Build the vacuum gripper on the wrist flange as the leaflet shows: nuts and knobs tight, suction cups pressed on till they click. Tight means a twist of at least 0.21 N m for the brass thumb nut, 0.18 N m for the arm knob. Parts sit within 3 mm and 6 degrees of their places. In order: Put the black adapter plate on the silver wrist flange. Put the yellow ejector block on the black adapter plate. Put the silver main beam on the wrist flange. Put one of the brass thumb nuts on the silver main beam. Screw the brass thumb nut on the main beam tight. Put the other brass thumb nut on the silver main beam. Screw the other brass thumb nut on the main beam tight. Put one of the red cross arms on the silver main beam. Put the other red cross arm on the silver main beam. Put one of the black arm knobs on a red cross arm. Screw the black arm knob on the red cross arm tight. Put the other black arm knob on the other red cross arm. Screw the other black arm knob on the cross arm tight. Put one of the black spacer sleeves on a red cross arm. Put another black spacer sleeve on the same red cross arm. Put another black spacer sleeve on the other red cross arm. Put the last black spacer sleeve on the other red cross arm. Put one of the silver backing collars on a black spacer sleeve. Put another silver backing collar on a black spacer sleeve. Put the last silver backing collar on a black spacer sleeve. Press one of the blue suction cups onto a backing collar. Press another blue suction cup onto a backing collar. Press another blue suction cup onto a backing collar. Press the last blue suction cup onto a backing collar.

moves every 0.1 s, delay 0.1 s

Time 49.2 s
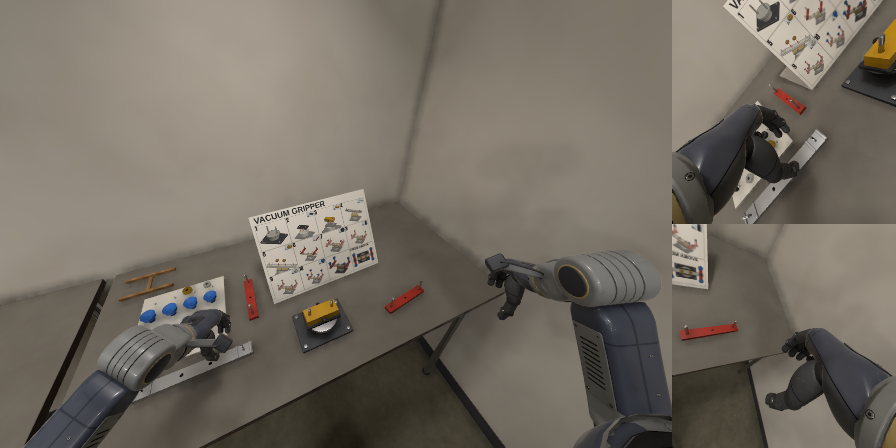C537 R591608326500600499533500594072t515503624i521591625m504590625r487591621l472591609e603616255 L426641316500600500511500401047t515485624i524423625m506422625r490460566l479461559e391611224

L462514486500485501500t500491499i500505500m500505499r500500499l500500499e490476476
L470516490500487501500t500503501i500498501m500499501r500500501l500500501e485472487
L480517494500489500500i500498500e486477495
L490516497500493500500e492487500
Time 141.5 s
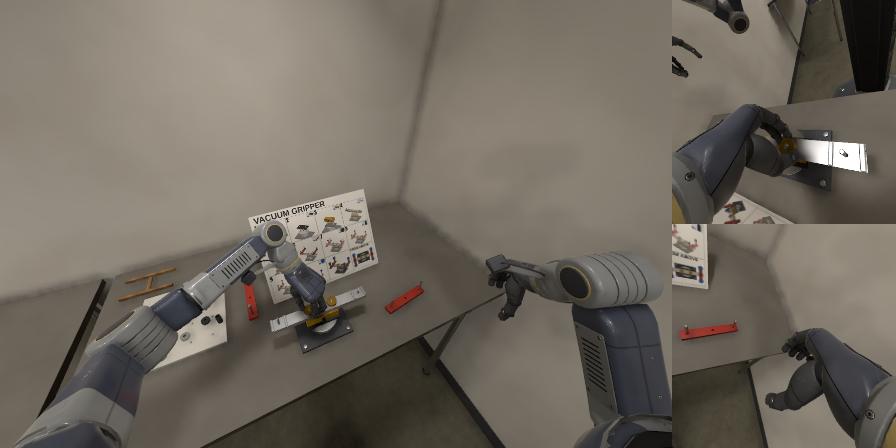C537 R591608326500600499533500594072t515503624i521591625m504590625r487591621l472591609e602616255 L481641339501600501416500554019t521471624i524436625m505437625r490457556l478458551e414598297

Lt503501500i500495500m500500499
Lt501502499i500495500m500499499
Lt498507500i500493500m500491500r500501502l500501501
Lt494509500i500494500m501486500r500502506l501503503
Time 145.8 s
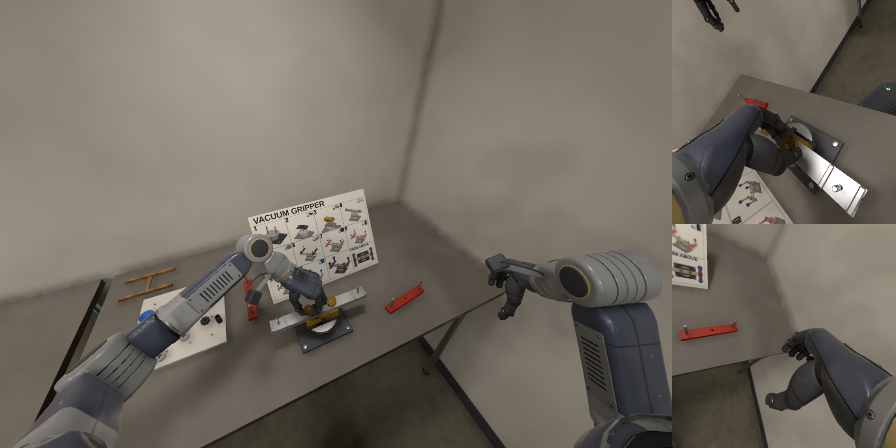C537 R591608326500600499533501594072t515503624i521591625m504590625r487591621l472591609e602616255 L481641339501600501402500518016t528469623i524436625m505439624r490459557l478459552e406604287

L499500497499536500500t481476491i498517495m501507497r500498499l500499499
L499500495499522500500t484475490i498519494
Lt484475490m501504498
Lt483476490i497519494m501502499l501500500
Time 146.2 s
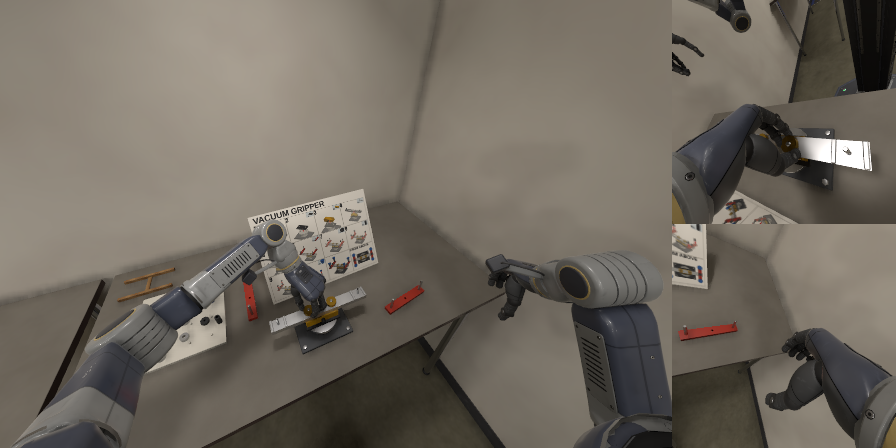C537 R591609326500600499533501594072t515503624i521591625m504590625r487591621l472591609e602616254 L481641339501600501416501554017t525470624i525434626m505442623r490457556l477458551e413597296

Lt483477491i497518494
Lt491485495i498512496m501502499
Lt500496499i500501500m500504499l499500500
Lt504500500i500497501m500503499
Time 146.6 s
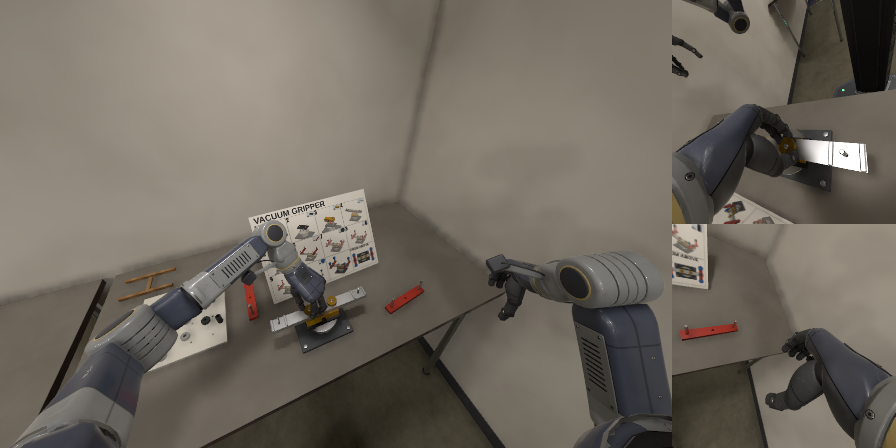C537 R591608326500600500533500594072t515503624i521591625m504590625r487591621l472591609e602616255 L481641339501600501416501554019t521471624i524436626m505437624r490457556l478458551e414597297

Lt503501500i500495501m500501499
Lt502502500i500495500m500499499
Lt499504499i500494499m500496499r500501501l501500501
Lt494510500i500492499m500488501r500502504
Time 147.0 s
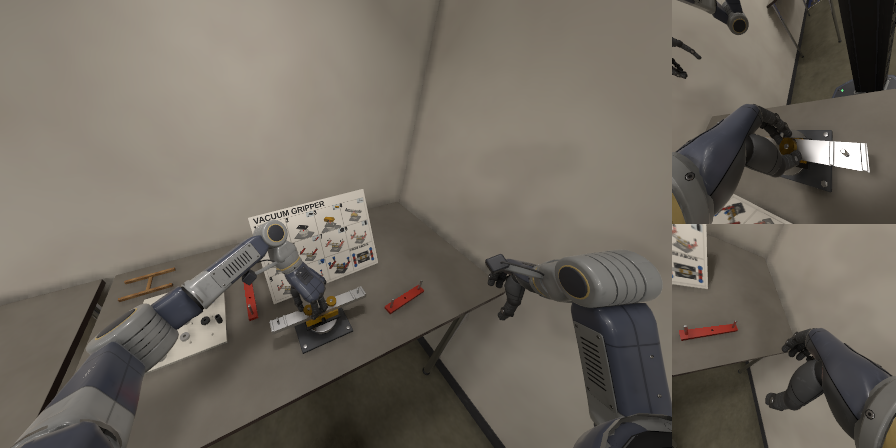C537 R591608326500600499533501594072t515503624i521591625m504590625r487591621l472591609e602616255 L481641339501600500417500555025t525474624i524431626m505437624r490457556l477458551e414597297

Lt493508500m501486501l501501503
Lt494504501i499497500m501492501r500501507l501502506
Lt496501501l501501504
R498500500500499500500 L499497499i500501500m501501501r500500504
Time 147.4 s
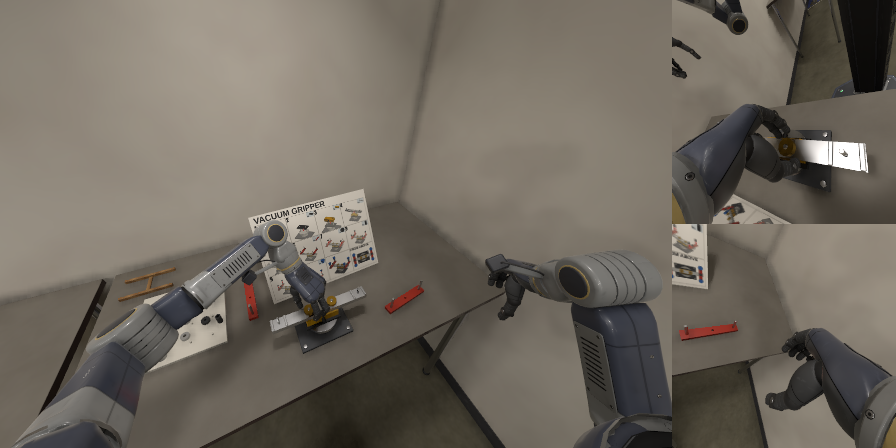C537 R591608326500600499533500594072t515503624i521591625m504590625r487591621l472591609e602616255 L481641339501600500417500555043t518482624i524424626m505424625r490460562l478460556e414597297

R495503503500497500500 L499490499t498500500r500500502l500500502
R491507508500494500500 L498483499500498500500r500500502
R485512515500490500500 L496481498500493500500
R480516521500487500500 L493482497500488500500
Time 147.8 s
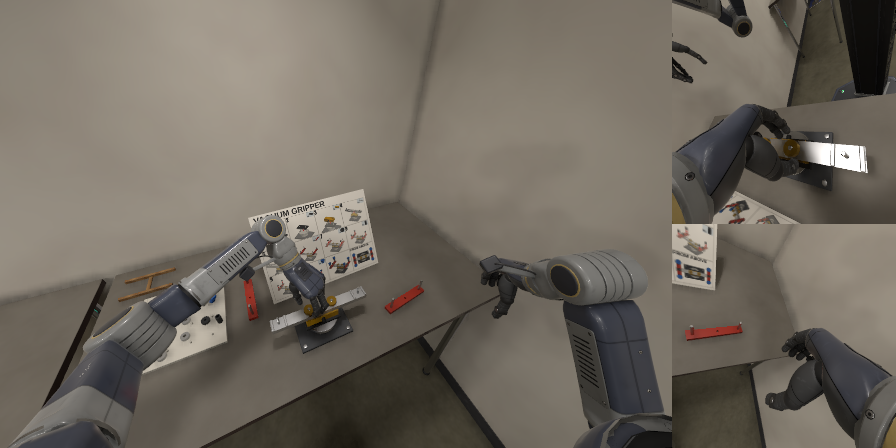C537 R588611329500600499527501596072t515503624i521591625m504590625r487591621l472591609e601617255 L480636339500600500415500553042t515482625i524425626m506425626r490460566l478460558e413596298

R477519525501485500500 L488484495500484500500l501501501
R475520527501483500500 L484485494500482500500e478502484
R475521526501482500500 L481487493500482500500e477502481
R476522525501483500500 L480489493500482500500e479504479
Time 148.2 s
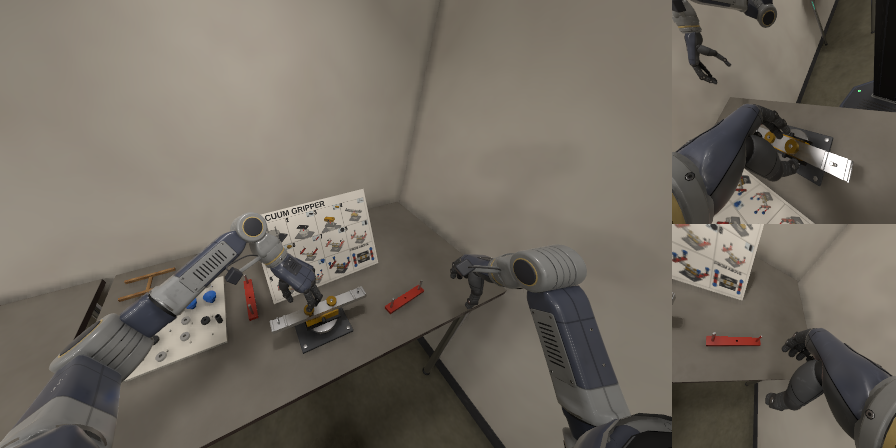C537 R579619341500600499503501600072t515503624i521591625m504590625r487591621l472591609e598619259 L475629337500600500405500531042t515482625i524425626m506425626r490460566l479461559e406596292

R477522525501483500500 L480491493500482500500
R478522526501482500500 L479492493500482500500
R478523526501483500500 L478493494500482500500
R477524525500483500500 L478494493500482500500
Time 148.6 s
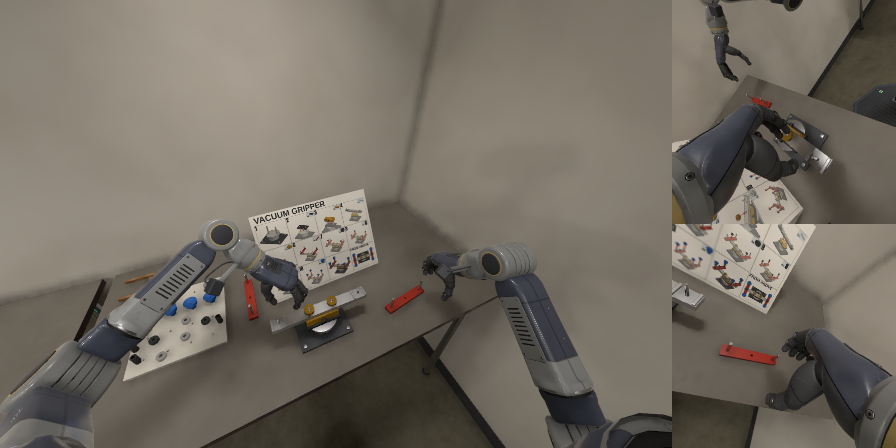C537 R569630353501600499476501597072t515503624i521591625m504590625r487591621l472591609e596619264 L466625334500600501400500503042t515482625i524425626m506425626r490460566l479461559e397599283

R479526523501484500500e499495515 L478494493500482500500
R483526519501485500500e498496512 L479494493500482500500
R488523513501487501500 L479494493500482500500
R492519508501490501500 L479495492500482500500e490503477
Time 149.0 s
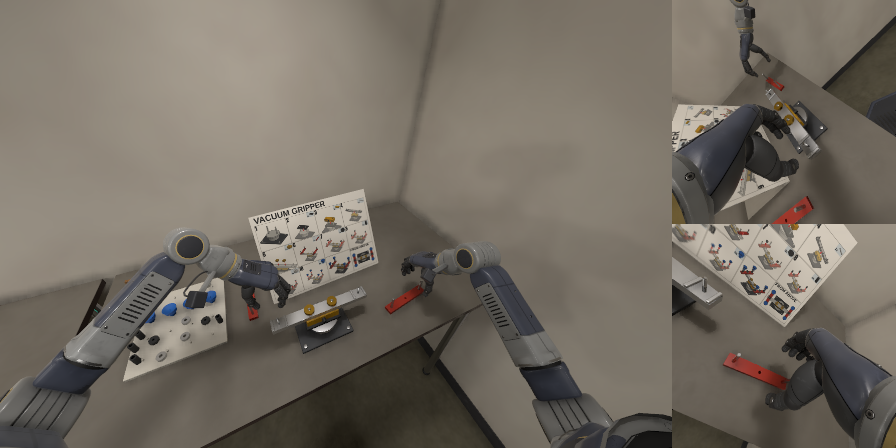C537 R560641362501600499454501589072t515503624i521591625m504590625r487591621l472591609e596617270 L457623332500600501403500475042t515482625i524425626m506425626r490460566l479461559e391602272

R496516503501494500500 L479495492500482500500
R499511499 L478495493500482500500
R500505498 L478495493500482500500
R500501499500500500500 L479495492500482501500
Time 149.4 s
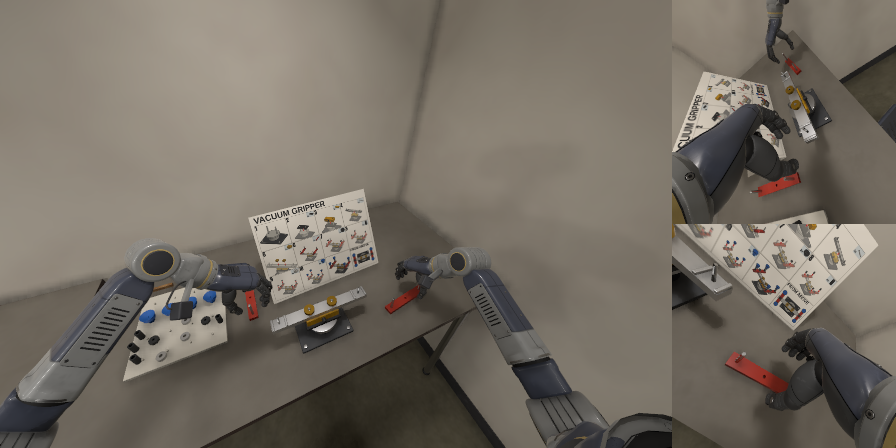C537 R559648364501600500447500585072t515503624i521591625m504590625r487591621l472591609e594618271 L447621329500600501414501449042t515482625i524425626m506425626r490460566l479461559e388604261

L479495492500482501500
L479495493500482500500
L480495493500482500500e497500483
L480494493499482500500
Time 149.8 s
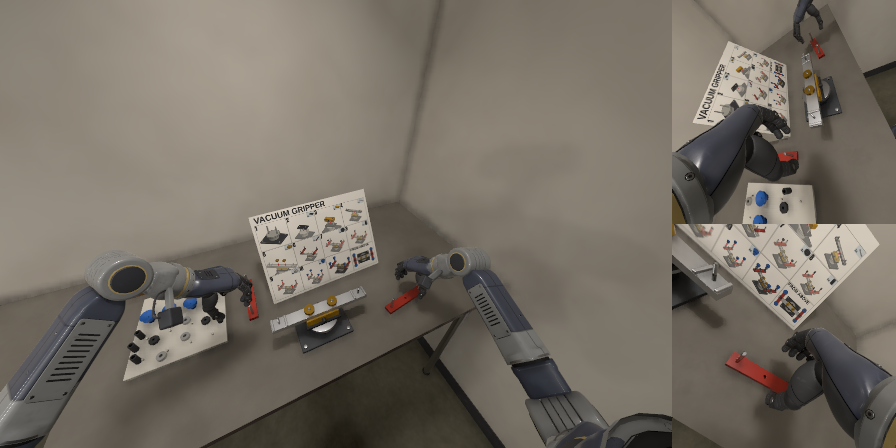C537 R559648364501600500447500585072t515503624i521591625m504590625r487591621l472591609e594618271 L438619326500600501431501427042t515482625i524425626m506425626r490460566l479461559e387606251

L480494493500482500500
L480494493500482500500
L478494493500482500500
L478494493500482500500
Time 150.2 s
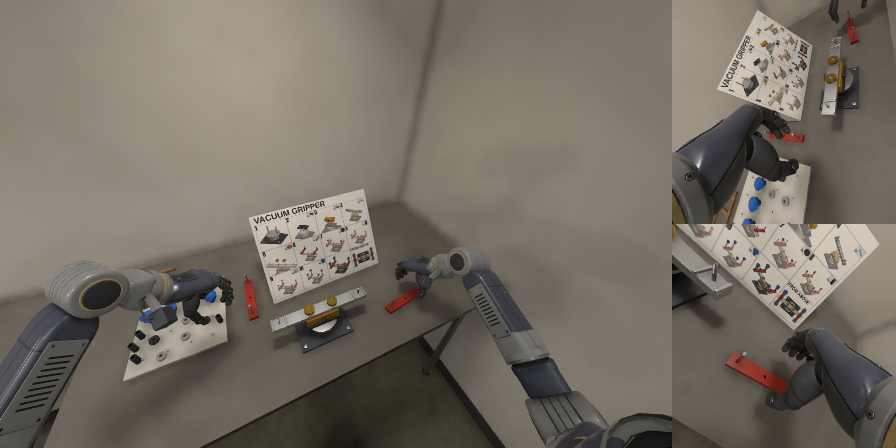C537 R559648364501600500447500585072t515503624i521591625m504590625r487591621l472591609e594618271 L429616324500600500454500411042t515482625i524425626m506425626r490460566l479461559e386607244

L479494493500482501500
L480494493500482501500
L479494493500482500500e498497491
L478495493500482500500e497496491
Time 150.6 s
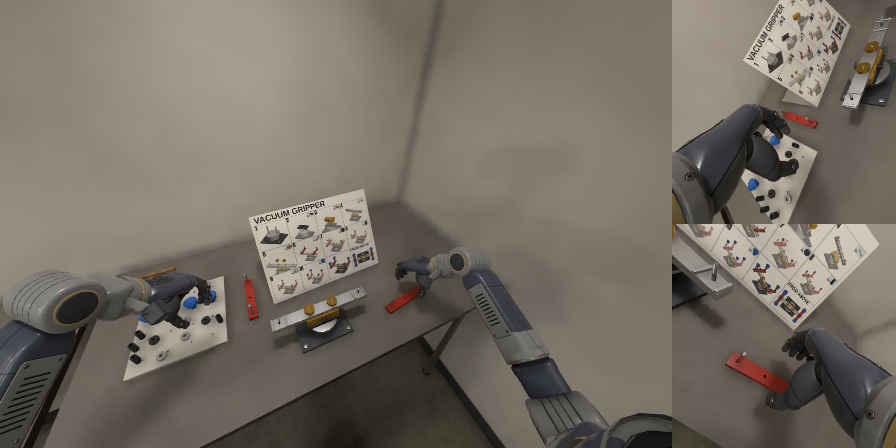C537 R559648364501600500447500585072t515503624i521591625m504590625r487591621l472591609e594618271 L419614321500600501480500402042t515482625i524425626m506425626r490460566l479461559e386608239

L478495492499482500500e498497493
L479494492500482500500e500498495
L480494493500482501500e499497496
R501500499 L480495493500482501500e498497497
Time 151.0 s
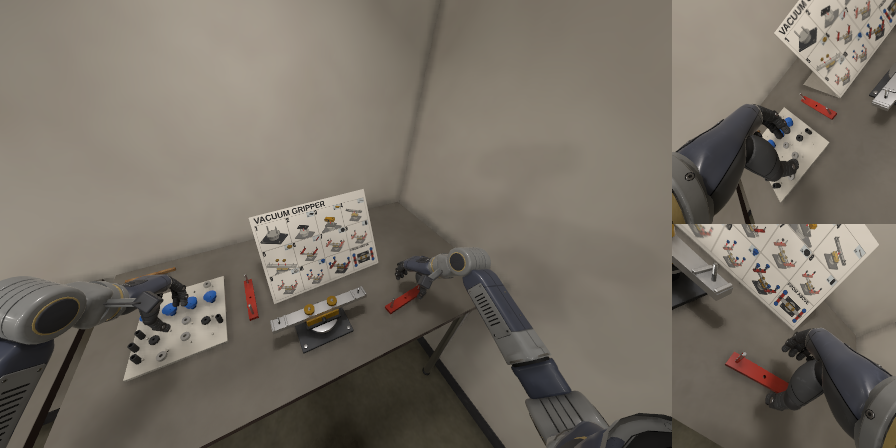C537 R559648364501600500447500585072t515503624i521591625m504590625r487591621l472591609e594618271 L410612318500600500508500400042t515482625i524425626m506425626r490460566l479461559e386607235

L480495493500482500500e497496498
L482494494500483500500
R500499499 L484494494500486500500
L487496495500489500500
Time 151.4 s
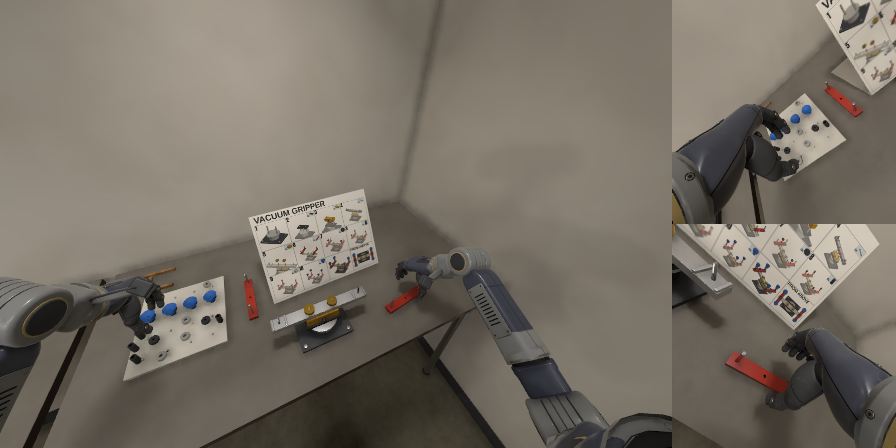C537 R559648364501600500447501585072t515503624i521591625m504590625r487591621l472591609e594618271 L401609316500600500534500406042t515482625i524425626m506425626r490460566l479461559e385605234

L490497496500491501500
L493498498500494501500
hold
L500499499
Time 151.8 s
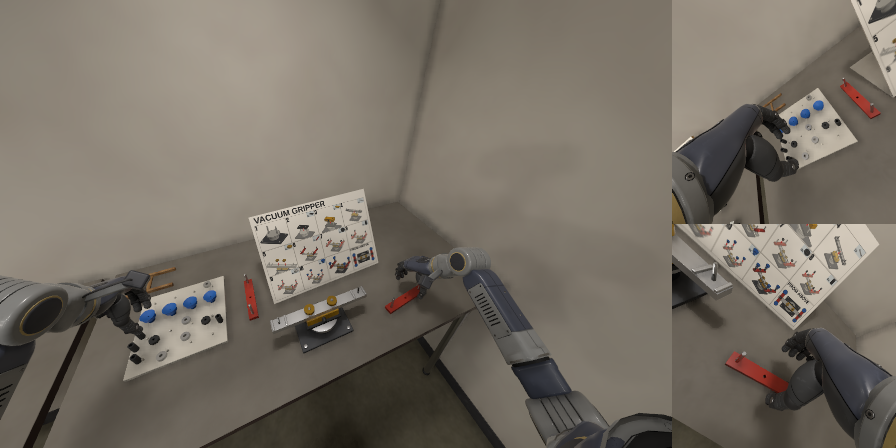C537 R559648364501600500447500585072t515503624i521591625m504590625r487591621l472591609e594618271 L397608315499600500545501410042t515482625i524425626m506425626r490460566l479461559e384605234

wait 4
L501500499
hold
hold
hold
Rt500499501i500501501m500501501
Rt500495501i501506501m501504501r500490499l500498500
Rt500490500i502511500m501509500r501468488l503476501
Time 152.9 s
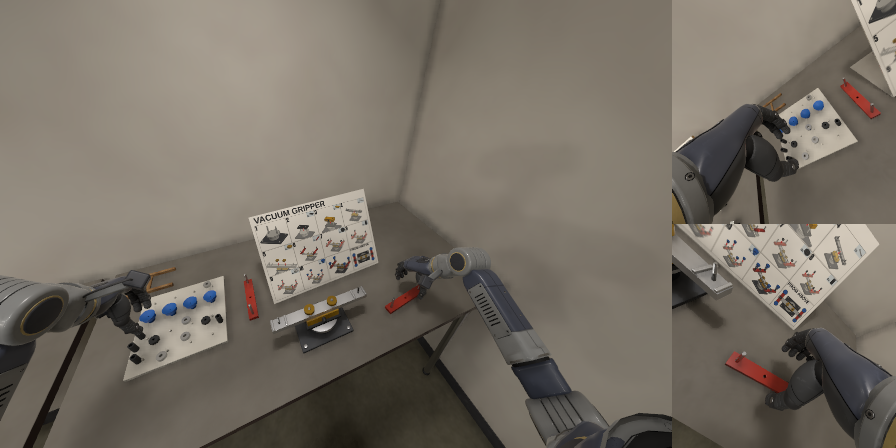C537 R559648364501600500447501585074t515502625i521592626m504591626r487590621l472590609e594618271 L397608315499600500544500410042t515482625i524425626m506425626r490460566l479461559e384604234

Rt500488498i502511499m502513499r502454465l507453485
Rt500490498i502508498m502512499r503464452l506455460
Ri501504499r501485464l501477455
Rr501497484l500498470
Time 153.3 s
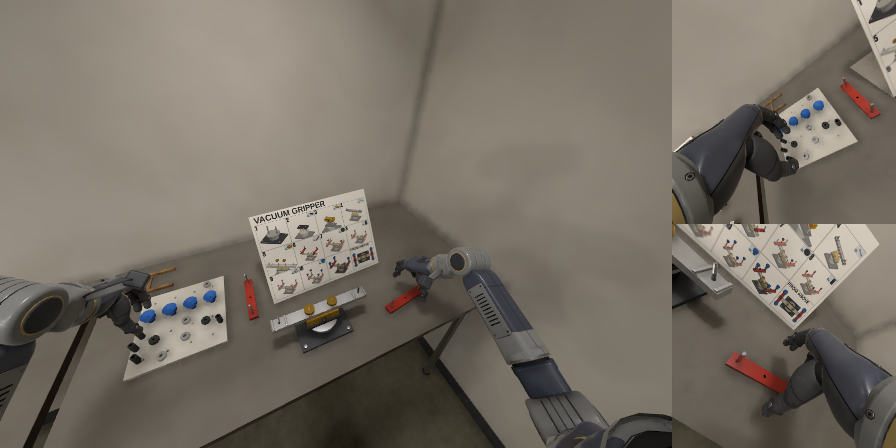C537 R559648364501600500447500585096t515488623i524605624m506605625r490540578l478537580e594618271 L397608315499600500544500410042t515482625i524425626m506425626r490460566l479461559e384604234

Rl500502490
Rr500500498l501500498
Rt500504501i500494501m500496500r500501496l501500497
Rt500512501i500488501m500487500
Rt500512501i500486500m500487500
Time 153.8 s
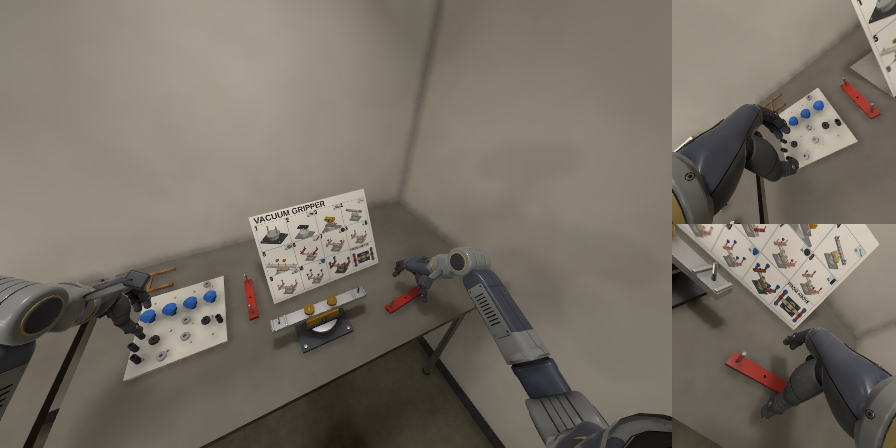C537 R559648364501600500447500585096t515488623i524604625m506606625r490540568l479538561e594618271 L397608315499600500544500410042t515482625i524425626m506425626r490460566l479461559e384604234

Rt500513500i500488500m500487500
Rt500513500i500487500m500487500
Rt500513500i500487500m500488500
Rt500513500i500488500m500488500
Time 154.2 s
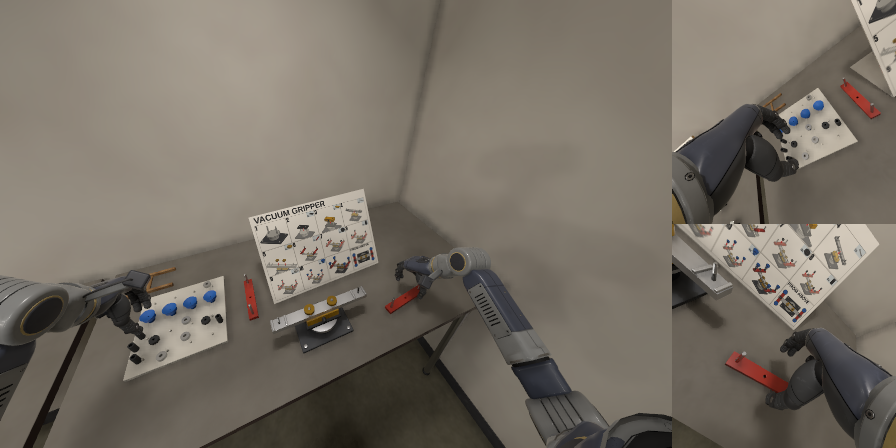C537 R559648364501600500447501585066t515506624i524586625m506587625r490540566l479539559e594618271 L397608315499600500544500410042t515482625i524425626m506425626r490460566l479461559e384604234

Rt500509500i500495500m500495500
Rt500503500i500497500m500495500
Rt500502500
Rt500506499i500495499m500496499r500500499
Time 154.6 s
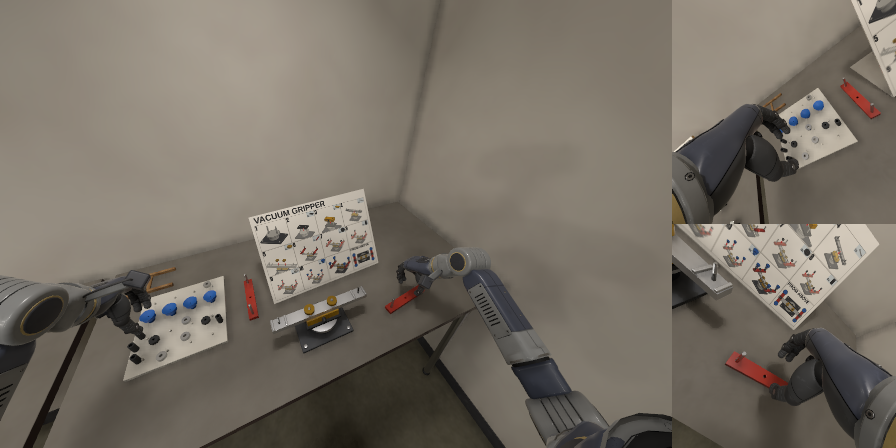C537 R559648364501600500447501585044t515518624i524575625m506577625r490540566l479539559e594618271 L397608315499600500544500410042t515482625i524425626m506425626r490460566l479461559e384604234

Rt500501500i500499500m500499500r500499500
R500500499t501507499i500497500m500496500r500500499
R500505500t500498501i500502501m500501501r500500501
R501511500
